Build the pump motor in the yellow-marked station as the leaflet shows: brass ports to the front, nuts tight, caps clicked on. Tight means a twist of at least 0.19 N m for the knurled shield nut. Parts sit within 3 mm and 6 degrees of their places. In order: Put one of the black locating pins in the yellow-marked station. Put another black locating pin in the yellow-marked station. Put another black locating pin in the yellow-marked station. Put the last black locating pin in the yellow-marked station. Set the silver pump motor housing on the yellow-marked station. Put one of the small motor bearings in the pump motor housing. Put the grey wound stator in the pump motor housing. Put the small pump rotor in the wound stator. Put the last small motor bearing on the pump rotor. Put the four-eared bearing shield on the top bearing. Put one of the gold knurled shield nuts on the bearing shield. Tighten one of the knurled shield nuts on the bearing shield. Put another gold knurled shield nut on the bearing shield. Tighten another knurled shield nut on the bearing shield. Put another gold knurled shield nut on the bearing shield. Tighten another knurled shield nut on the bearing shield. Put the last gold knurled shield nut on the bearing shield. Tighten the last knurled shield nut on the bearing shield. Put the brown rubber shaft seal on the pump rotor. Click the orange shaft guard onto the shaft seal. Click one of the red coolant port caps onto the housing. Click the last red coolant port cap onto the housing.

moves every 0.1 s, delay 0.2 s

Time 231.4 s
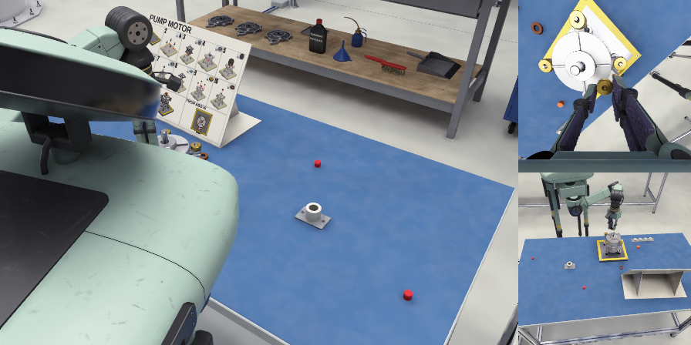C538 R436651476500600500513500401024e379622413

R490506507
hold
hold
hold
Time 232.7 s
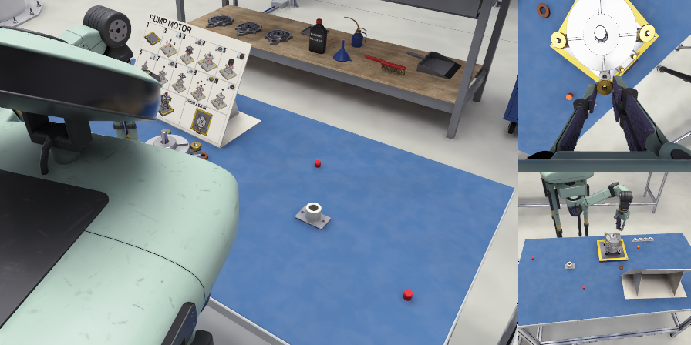C538 R425654482500600500510500400024e377625413

R500505500
R500505500
R500506500
R500506500
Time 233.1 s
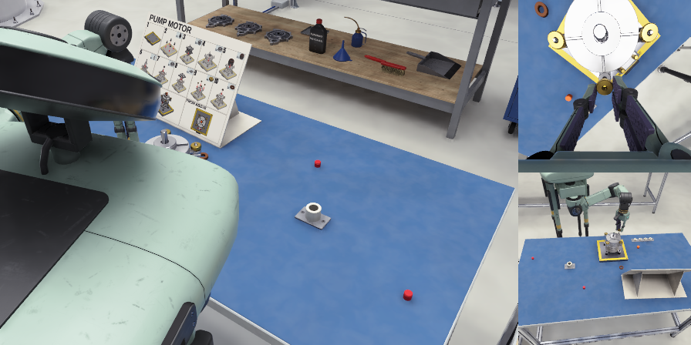C538 R426656482500600500510500400024e377626413

R500506500
R500505500
R500505500
R500506500
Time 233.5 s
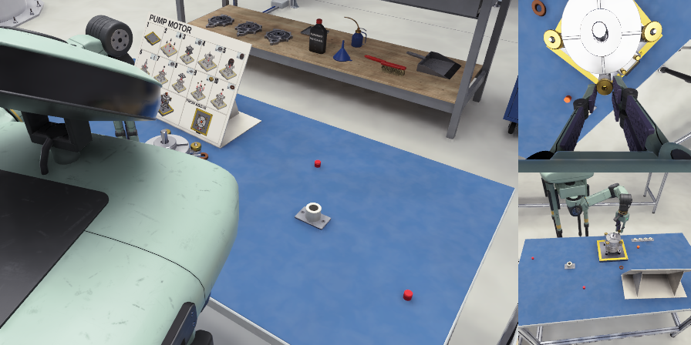C538 R425659482500600500510500400024e376627413

R500506500
R500506500
R500505500
R500506500e500495496
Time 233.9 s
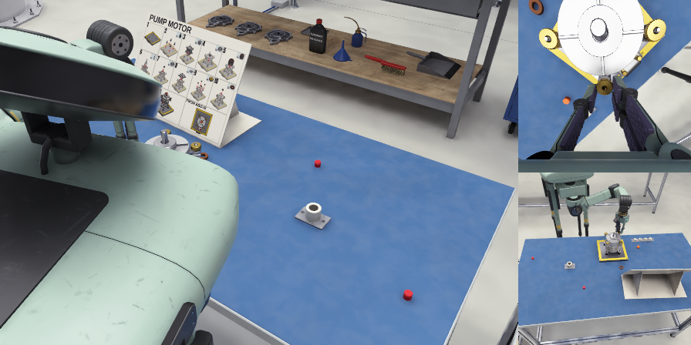C538 R425661482500600500509500400024e376628412

R500505500e501493496
hold
hold
hold
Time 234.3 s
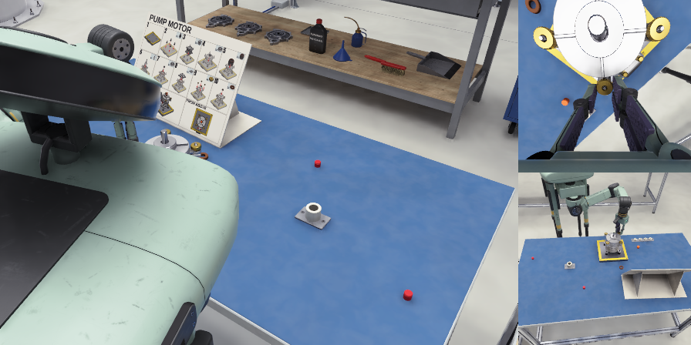C538 R425663482500600500510500400024e376627411

R500501501501509500500
R501501502501519500500
R501501502500523500500e501496499
R501501502500524500500e502491497
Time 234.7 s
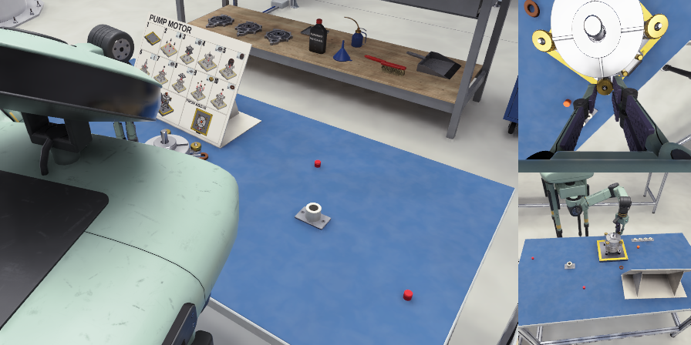C538 R425663482500600500501500400024e376627411

R501501502500524500500
R501501502500523500500
R501501501501515500500
R501500501501506500514
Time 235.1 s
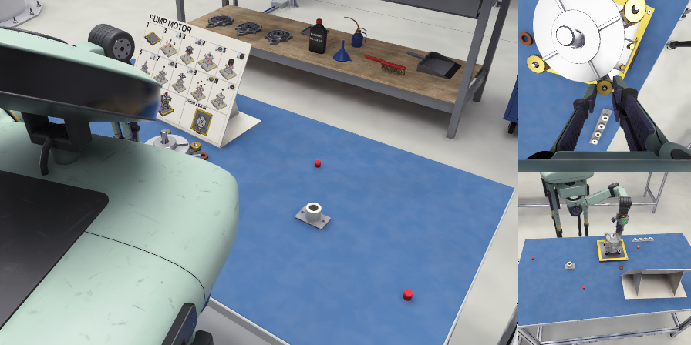C538 R426663483500600500468500405024e376626411

R501500501500501500506
hold
hold
R500498499
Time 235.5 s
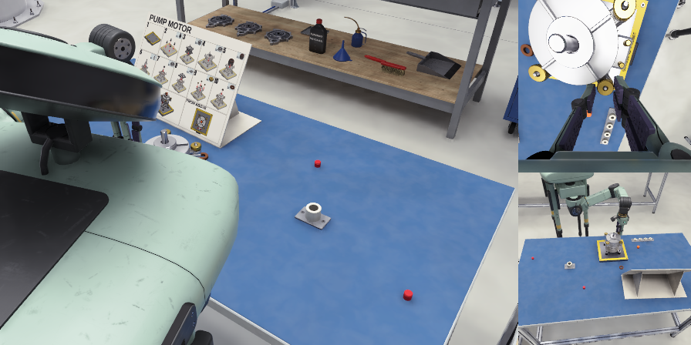C538 R426663483500600500460500408030e376628412

R500492499
R499486499500499500497
R498487498500492500500
R497492496500483500495
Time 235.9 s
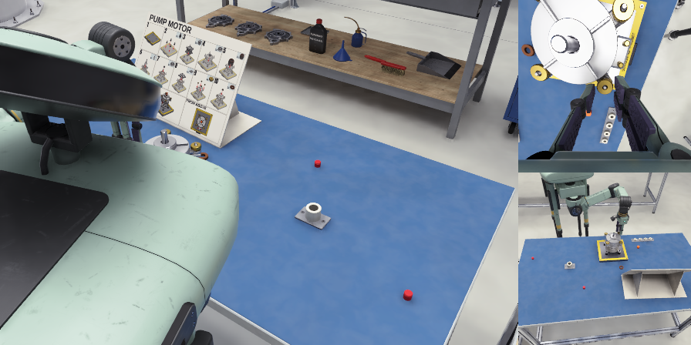C538 R426661483500600500460500408029e376627412

R497496495500471500500
R497498494500462500494
R497500494500457500500e499491489
R497500494500455500496e498497492
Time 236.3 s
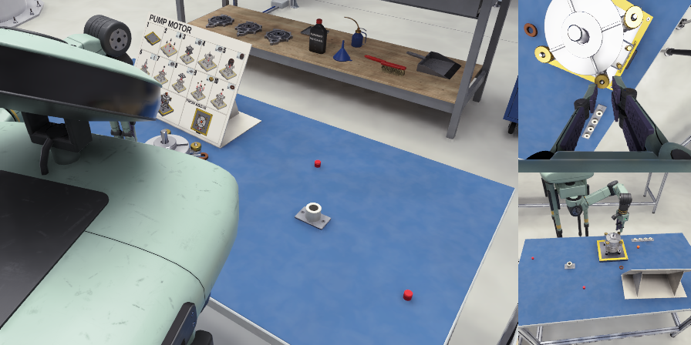C538 R425658481500600500489500401021e377623410

R497500495500455500500e497501494
R497500494500454500496e497501494
R497500494500455499500e497501494
R497500495500455499496e498500494
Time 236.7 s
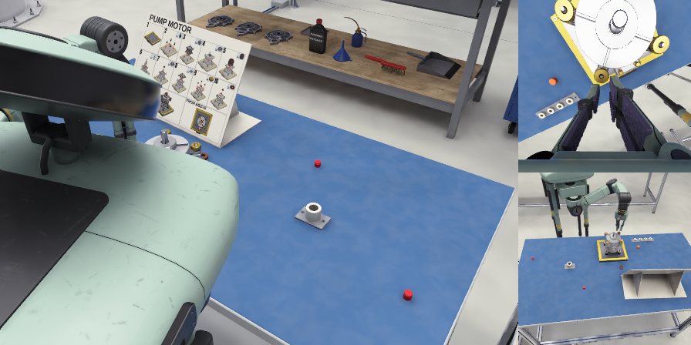C538 R424658479500600500551500414014e376621406

R497500495500455500500e499499494
R497500494500454500500e499498493
R497500493500455500500e498499493
R496501494500459500494e497502495
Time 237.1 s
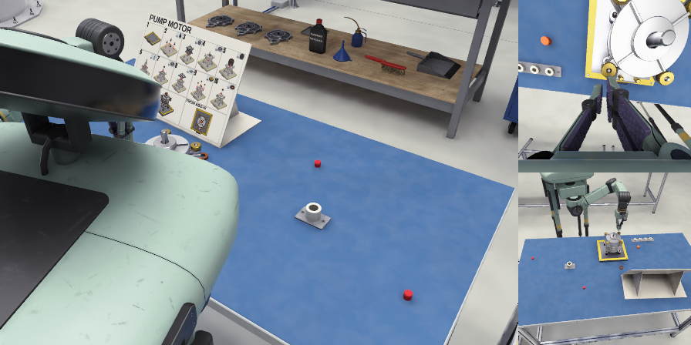C538 R422658477500600500593500462006e375621403

R497504494499469500500e496504495
R497509495499480499500
R498514497500490500500
R500517500
